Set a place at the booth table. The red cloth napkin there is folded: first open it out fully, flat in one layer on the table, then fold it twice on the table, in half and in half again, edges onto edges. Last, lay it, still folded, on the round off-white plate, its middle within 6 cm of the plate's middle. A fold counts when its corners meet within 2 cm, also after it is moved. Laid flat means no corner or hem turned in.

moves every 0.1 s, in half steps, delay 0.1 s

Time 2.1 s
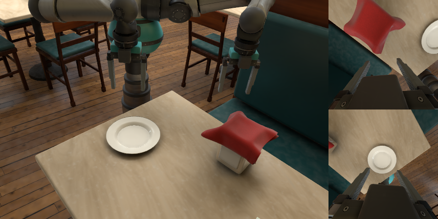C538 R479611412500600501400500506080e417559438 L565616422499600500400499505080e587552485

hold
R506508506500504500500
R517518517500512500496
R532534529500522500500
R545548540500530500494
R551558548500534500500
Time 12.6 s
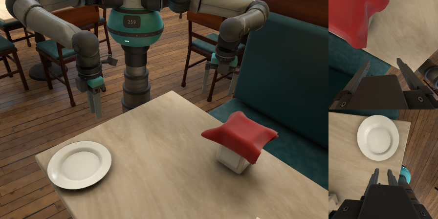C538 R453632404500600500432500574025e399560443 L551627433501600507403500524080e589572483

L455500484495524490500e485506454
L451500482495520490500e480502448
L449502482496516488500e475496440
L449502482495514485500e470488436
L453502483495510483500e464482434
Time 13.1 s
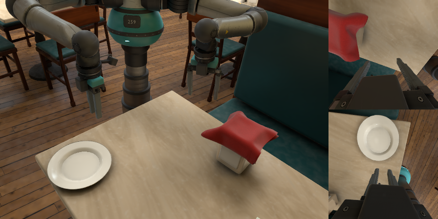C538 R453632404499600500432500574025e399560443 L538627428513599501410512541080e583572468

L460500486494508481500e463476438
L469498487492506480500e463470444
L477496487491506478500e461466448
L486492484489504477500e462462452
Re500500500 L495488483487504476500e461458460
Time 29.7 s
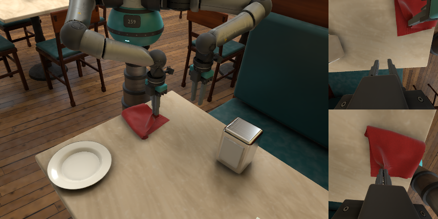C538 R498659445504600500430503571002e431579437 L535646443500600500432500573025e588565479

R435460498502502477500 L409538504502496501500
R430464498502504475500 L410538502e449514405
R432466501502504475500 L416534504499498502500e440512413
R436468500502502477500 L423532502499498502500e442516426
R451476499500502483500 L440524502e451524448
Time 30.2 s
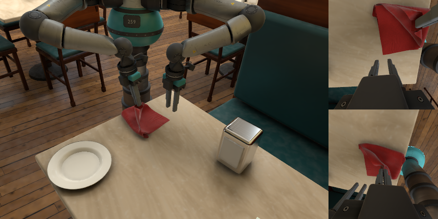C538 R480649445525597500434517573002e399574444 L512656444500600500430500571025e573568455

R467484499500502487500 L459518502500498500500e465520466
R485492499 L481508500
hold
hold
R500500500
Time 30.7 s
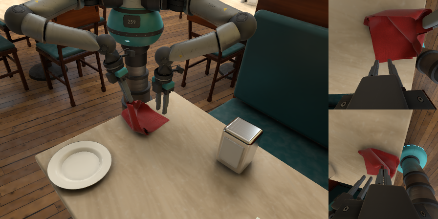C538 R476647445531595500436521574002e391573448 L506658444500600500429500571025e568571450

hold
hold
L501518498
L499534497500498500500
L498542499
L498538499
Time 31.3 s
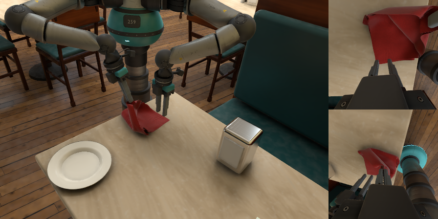C538 R476647445531595500436521574002e391573448 L506663444500600500429500570025e567574450

L500524500
hold
L501500498
hold
hold
L500500500
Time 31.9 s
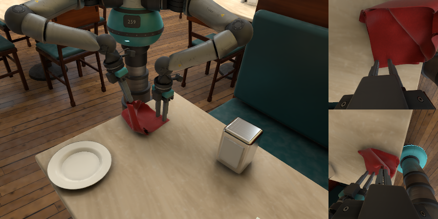C538 R476647445531595500436521574002e391573448 L506667443500600500429500570025e566576449

hold
L500502500
L500504500
L500504500
L500504500
hold
L500504500
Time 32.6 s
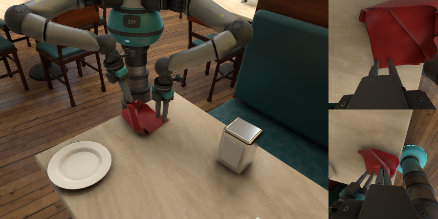C538 R476647445531595500436521574002e391573448 L506668443500600500429500570025e566576449

hold
L500500500
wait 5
L497502503
L496502505500500500490
L495502507500500500490
L495502507502500501490
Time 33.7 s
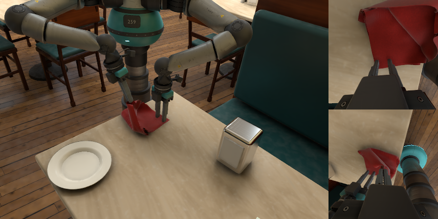C538 R476647445531595500436521574002e391573448 L506668444500600500429500570018e566577449

L494502506
L494502506500500500492
L495502507
L496502505500500500492
L497502503500500500495
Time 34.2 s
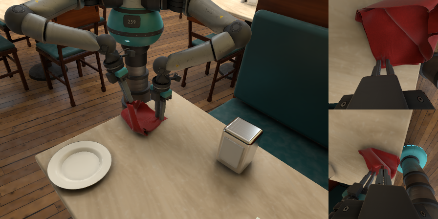C538 R476647445531595500436521574002e391573448 L504668445500600500429500570005e565578449

L497502503
L497502503
hold
L497502501
hold
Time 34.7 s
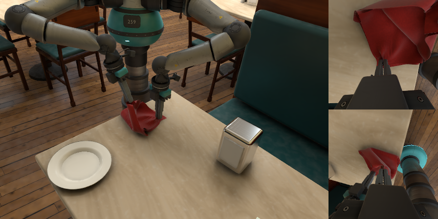C538 R476647445531595500436521574002e391573448 L503668446500600500429500570002e564578448

hold
hold
R500496500 L503488499
R500490500 L503474497
R500486500 L505458493
R500482500 L507450492
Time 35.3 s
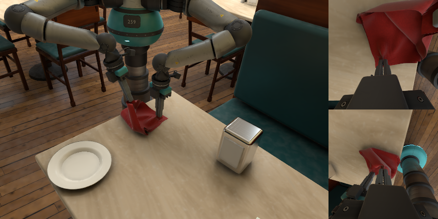C538 R476645445531595500436521574002e391572448 L504663445500600500429500570002e566575449

R500480500 L509444493
R500482500 L509446493
R500486500 L507456492
R500490500 L505468493
R500494500 L503482497
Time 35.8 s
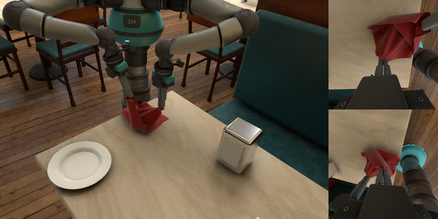C538 R476641445531595500436521574002e391570448 L506650443500600500429500570002e570568451

hold
hold
hold
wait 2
R500486500 L505496493
R500472500 L511488487
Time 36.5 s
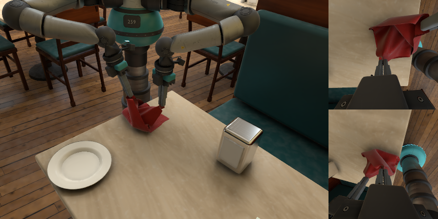C538 R476641445531595500436520574002e390569448 L506649443500600500429500570002e570567452

R499456497499500502500 L520476475
R496448494500500506500e499482497 L526466463500502500500e515472516
R494444487500500513500e516452491 L528452451e515466516
R491446484500500517500 L530440441500502500500e512466515
R490446480501500522500 L533432433500504500500
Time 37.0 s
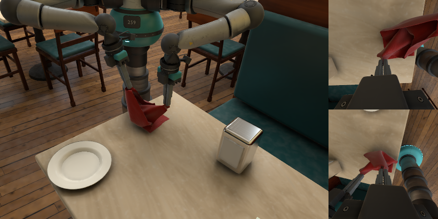C538 R474628443525597500435517574002e393558446 L512640434500600500429500571002e574560456

R487448478500500523500 L531428431500504500500
R485446476498500523500 L525424426498504499500
R484444475499500521500 L519422424
R481444476498500516500 L510426425497502501500
R480444478499500515500 L502428424497502503500
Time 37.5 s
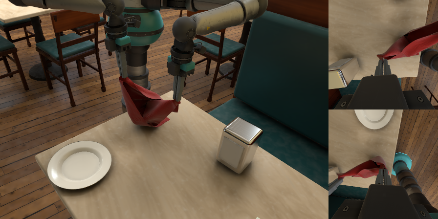C538 R470613437505600500433504574002e400547444 L518619414499600500431500573002e572553455

R480444480498500510500 L495430426494502504500
R477444481497500508500 L488434426494502504500e463468474
R475444480496500505500 L481434423494500506500
R475444480496500505500 L477434424492500505500
R477444481 L477436424492500505500
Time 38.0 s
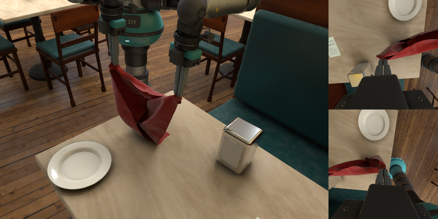C538 R464598431498600497432501574002e399539447 L515601394494600496432499574002e562546447

R477446481499500504500e495470515 L476436425492500505500
R476448479496500505500 L475438427493498508500
R473450480496500505500 L476444432491498507500
R475458480497500503500 L479456441491500507500
R475466480497500503500 L480462450491500507500
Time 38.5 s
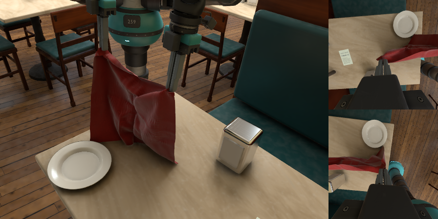C538 R458583426494600494432500574002e397533451 L508585376487599489432499574002e545541440

R473470480496500505500 L480466455490498509500
R470470477495500507500e495480515 L478468456488498510500
R467472473495500507500e493472521 L473472456487500512500
R465474473494500506500e491480518 L473474458484500514500
R469480474494500504500e491490512 L474480465486500514500
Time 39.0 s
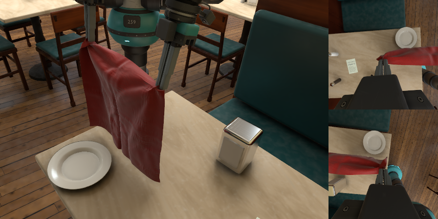C538 R450575420489599491432500574002e396528455 L501576364477595480432499574002e535540437

R475486480496500505500e494488511 L482484474490500511500
R485492488e499488508 L491490484
L498496495497500501500
hold
hold
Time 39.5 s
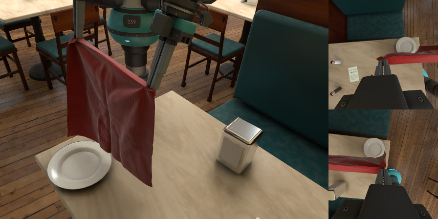C538 R445573416487598488432500574002e395527456 L497573359471592474433500574002e533540436

hold
hold
hold
hold
hold
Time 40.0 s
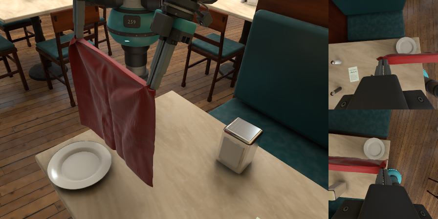C538 R445573416487598488432500574002e395527456 L498573359471592474432500574002e533540436

hold
hold
hold
hold
hold
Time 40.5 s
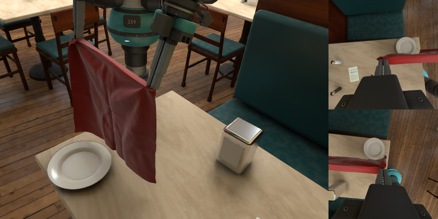C538 R445573416487598488432500574002e395527456 L498573359471592474432500574002e533540436

hold
hold
hold
hold
hold
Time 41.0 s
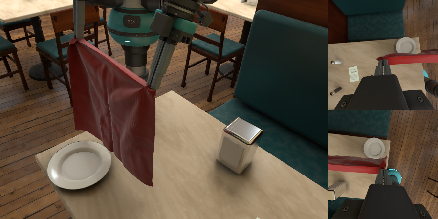C538 R445573416487598488432500574002e395527456 L498573359471592474432500574002e533540436

hold
hold
hold
hold
hold
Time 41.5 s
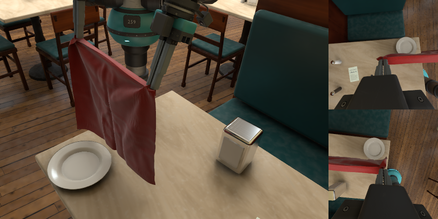C538 R445573416487598488432500574002e395527456 L498573359471592474432500574002e533540436

hold
hold
hold
hold
hold
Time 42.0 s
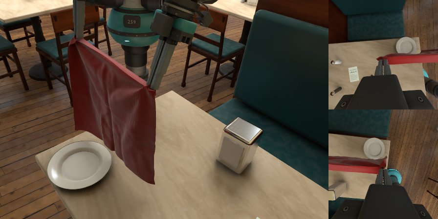C538 R445573416487598488432500574002e395527456 L498573359471592474432500574002e533540436

hold
hold
hold
hold
hold
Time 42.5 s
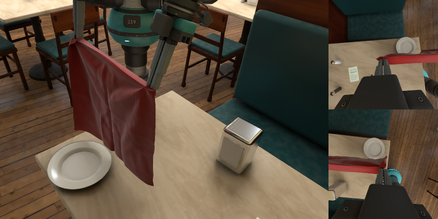C538 R445573416487598488432500574002e395527456 L498573359471592474432500574002e533540436

hold
hold
hold
hold
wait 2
R498514499 L498514499501500498500
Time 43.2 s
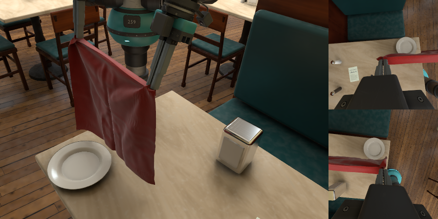C538 R445573416487598488432500574002e395527456 L498573359471592474432500574002e533540436

R498530499 L496528499503500497500
R499546497 L496544499506500496500
R504556501501500498500 L501554504508500490500
R516558514503502497500 L515556516514500484500
R530556528503500497500 L530554530518500479500
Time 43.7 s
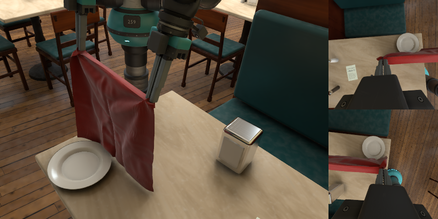C538 R446585417488599489433500574002e393532454 L498585361479596481432500574002e532544435

R541556538504500495500 L541556540516500478500e528506504
R550558545506500494500 L549560547513500481500
R554562549506500494500 L554562551507500486500
R556566552506500494500 L553566553503498486500
R556568552506500494500e532516477 L555566554502498488500
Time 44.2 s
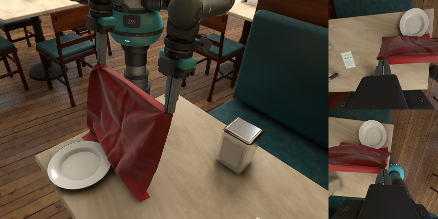C538 R460601429492600494433499574002e398537449 L512601372495599489432505573002e547548438

R554568551505500493500e536518477 L552566555502500488500
R554566551505500493500 L555568554502500488500
R556566552506500494500 L553568553500500489500e556516533
R556568550506500494500 L553568553500500489500
R554570549507500492500 L553568553500500489500
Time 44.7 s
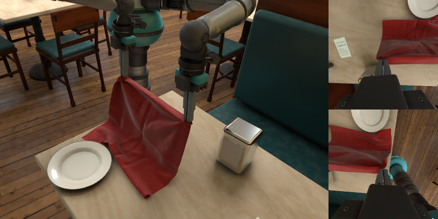C538 R475620443498600499433499574002e410544441 L527619386506599489433512573002e564553447

R553570549507500492500 L551570552498500487500
R551570548507500492500 L550568550498500489500
R553570549505500491500 L550570550498498489500
R551572548505500491500 L551572548496498488500
R551572546507500492500 L549572547496500488500e529522532
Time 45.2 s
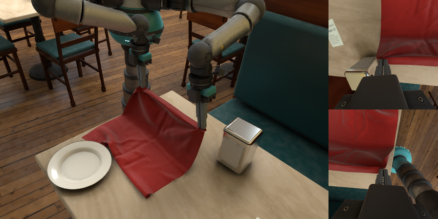C538 R489639456505600505433500574002e424558436 L541639400518597486434522572002e574560456

R551572546507500492500 L548572549495500490500e525520530
R550570545507500492500 L548570549495498490500
R548568545506500494500 L549568547495498490500
R545558542505500493500 L545556542495500490500
R540546538504500495500 L540546538496500492500
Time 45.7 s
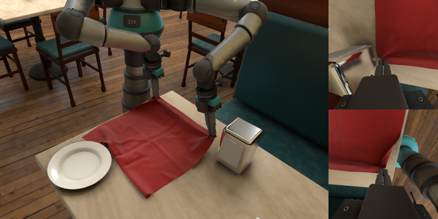C538 R502657469511599511432500574002e437574437 L554657412527594482436532570002e580567464

R535536532503500497500 L535536534
R533532531503500497500 L533530533
R533528533503500497500 L533526533
R533524531501500496500 L533524531
R529520525501500496500 L530522528
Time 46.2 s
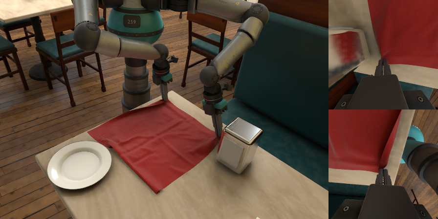C538 R512666477514598513432500574002e447583440 L564665421529594481436533570002e585569472

R522518521501500498510 L524516521501500498508
R509510516501500498508 L516508508
R498502512500500500514 L512506502500500500509
R493502508 L512504496
R493500508502500501511 L510506495
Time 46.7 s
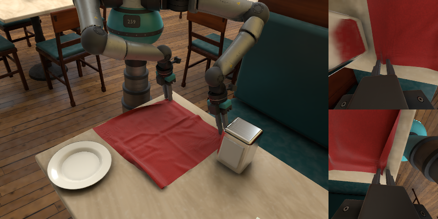C538 R514668482515598513432500574020e449585442 L568666423529594480437534569016e586569475

R491500507 L512506490
R490502509 L513506488
R485502518 L513506488
R477500523500500500500 L513504488
R471500528 L510498491
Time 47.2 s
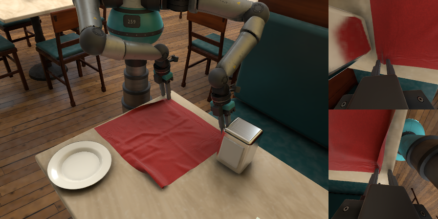C538 R510668486515598514432500574026e447586442 L570666420529594481437534570016e586569475

R473498527 L503490497501498498504
R482486519 L500474500
R495474507 L495460502500500500506
R510462489 L494454506
R520456480 L494454506
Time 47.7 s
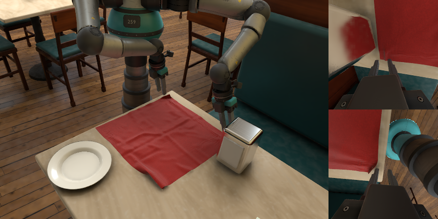C538 R507663489515598514433500574026e446584441 L570659421529594481436534569025e588567478

R516470485 L496472505
R506490494 L497490501
hold
hold
R503500492497510503500 L501500498497490501500
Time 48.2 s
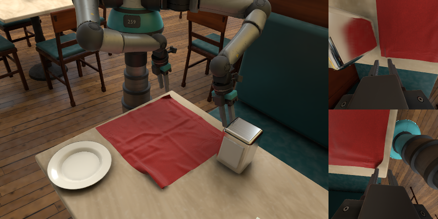C538 R509659486515598514432500574026e447581440 L569655421529594481436533569025e588567480

R505498485495520507503 L503500499494480504500
R509498482495528509500 L502500501493472508500
R508498477494532511500 L502500501492468510500
R508496477494534511500 L500500500490466509500
R507496475493534512503 L500500500491466507500
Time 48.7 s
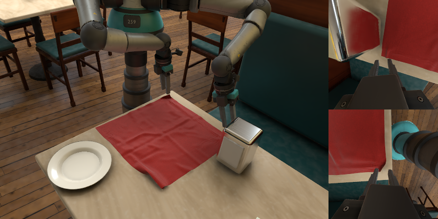C538 R511658481509599506453499588029e451581441 L570655421527594482419533548025e589567481

R508496477493534512500 L500500500493466508500
R508498477494534511500 L501500498492466510500
R507500481495534509500 L501498498490466509500
R505502487497534508495 L502498501490466509500
R505504491499536504500 L502500501492466510500
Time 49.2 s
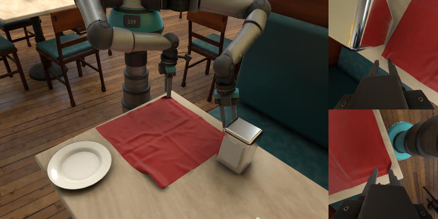C538 R513658476500600501484499599028e455581443 L570655421525595483406528517025e589567482

R504506495499536502494 L501500498492466510500
R503506497498536499500 L501500498490466509500
R503508497498536499496 L503500499490466509500
R503508497500536500500 L503502499490466509500
R503508497500536500495 L503504497493466508500
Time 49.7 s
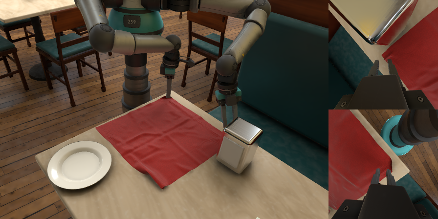C538 R514660475499600500518500598018e455584444 L570655421522596482403519484025e589568483

R503506497500536500500 L503504497493466508500
R503506497500536500496 L503504497490466509500
R503508497501536498500 L505506498490466509500
R503508497500536500500 L506506496492466510500
R503508497500536500500 L506504496492466510500
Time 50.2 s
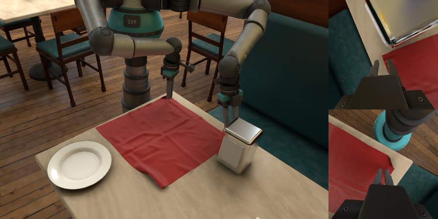C538 R515662474500600500550500587008e455588445 L571656420520596481412509453025e589568484

R503508497498536499492 L505504498490468509500
R503508499498536499500 L504504499491472507500
R502510501500534500500 L503504497494476506500
R498518510500524500500
R496524524500512500500
